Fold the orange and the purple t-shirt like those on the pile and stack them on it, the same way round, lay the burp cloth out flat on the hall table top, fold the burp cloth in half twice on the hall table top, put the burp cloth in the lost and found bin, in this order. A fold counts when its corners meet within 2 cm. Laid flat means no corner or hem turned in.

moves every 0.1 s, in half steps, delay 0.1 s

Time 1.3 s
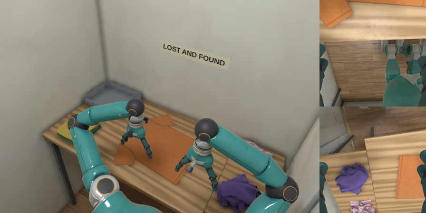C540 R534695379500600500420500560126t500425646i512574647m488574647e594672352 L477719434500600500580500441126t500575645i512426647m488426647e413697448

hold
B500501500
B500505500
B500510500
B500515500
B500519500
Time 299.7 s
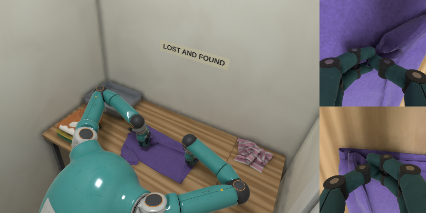C540 R550771459520594528444535424000t500501642i512500645m488500645e576715378 L488769488519595526543468585000t500503641i512495644m488495644e423713525

R499484494488502507500t500483503i500516502m500515502 L493502486482508514500t500515504i500488502m500488502
R498478491487504511500t500488504i500510503m500509503 L490502481480508516500t500513504i500490502m500490502
R500476490485504513500t500480505i500518503m500517503 L492500484480508516500t500516503i500486502m500485502
R501474488485506511500t500486506i500512504m500511504 L493496486480510516500t500506501i500494501m500494501e500496500
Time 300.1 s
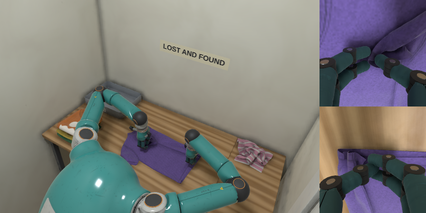C540 R550767457514597519441524423000t500500640i512502643m488502643e575713379 L486769484509599512550485585013t500516645i512486646m488485646e423713525

R499474485487506509500t500479505i500518503m500518503e498480501 L496488493487510511500t500506500i500494500m500494500e500488500
R500474484490504508500t500495501i500505501m500505501 L497478497492510506500i500496500m500497500
R499476485492504506500t500490500i500510500m500510500 L498472500495508505500t500503500m500497500
R499482487495504505500t500497500i500503500m500503500 L500472500495508505500t500503500i500497500m500497500
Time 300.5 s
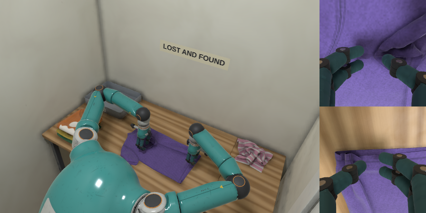C540 R550762454508599511437513423019t500481646i512517646m488518647e575710379 L485766483502600503557496582027t500523645i512479646m488479647e423711525

R501482488495504505500t500494500i500506500m500506500 L500470502497508503500t500502500m500498500
R501482486493504504500 L501468502497508503500
R500480484495506505500 L501466502498508501500
R500478484495506503500 L501468502498508501500
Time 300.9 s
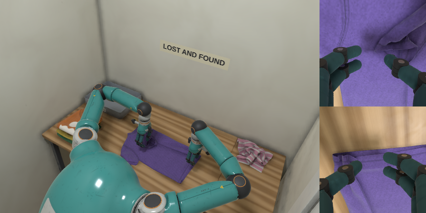C540 R550757450504600505434507425032t500475646i512524647m488524647e575708378 L485759483499600500562501578032t500525645i512476647m488476647e423708525

R500478482495506503500 L503468503500510500500
R501478480497506503500 L507470504500510500500t500501500i500499500m500499500
R502480476497506503500 L509470504500508500500
R502482476495504503500 L511470505500508500500
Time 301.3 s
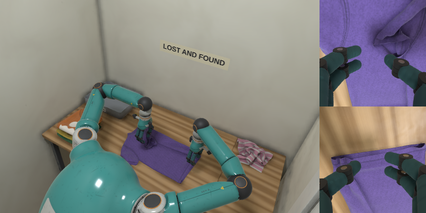C540 R550752446502600503430503428033t500474646i512525647m488525647e575705375 L486752483499600499568501574033t500526645i512476647m488476647e424705524

R501484478496504501500 L511472507500508500500
R501486480498504501500 L509478506500506500500
R502488484498504501500 L507484504500504500500
R500492490 L504488501502504500500
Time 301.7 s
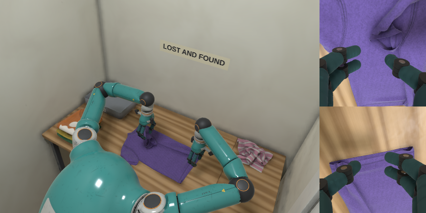C540 R550749441501600500428501430033t500474646i512525647m488525647e576704372 L488746485499600499571501570034t500526645i512475647m488475647e426704524

R501496496 L502494500
L500498500
hold
hold
